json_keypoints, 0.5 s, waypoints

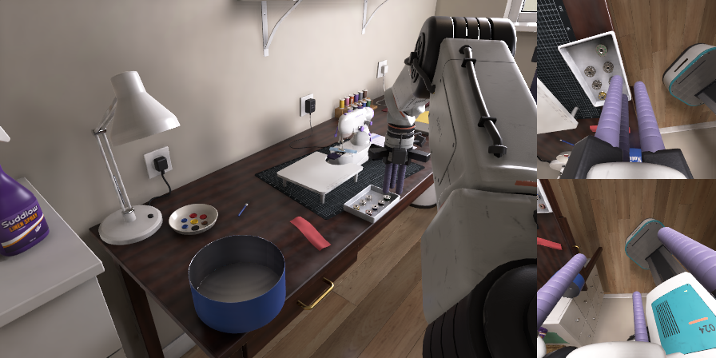R 432 -54 378, 0 0 -100, 0 -100 0, 116. L 763 80 81, -1 0 -100, -71 -71 0, 22. Camera -68 402 585, 88 1 -48, -1 -100 -4
{"right": {"points": [432.7, -54.1, 497.6, 432.4, 13.9, 377.6, 432.5, -122.1, 377.7]}, "left": {"points": [763.5, 79.6, 201.0, 747.8, 64.9, 81.0, 777.6, 94.6, 80.9]}}

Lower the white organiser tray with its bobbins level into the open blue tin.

{"right": {"points": [431.2, -53.3, 498.2, 431.0, 14.6, 378.1, 431.0, -121.4, 378.2]}, "left": {"points": [763.1, 81.0, 136.6, 748.2, 66.2, 16.6, 778.1, 95.8, 16.6]}}
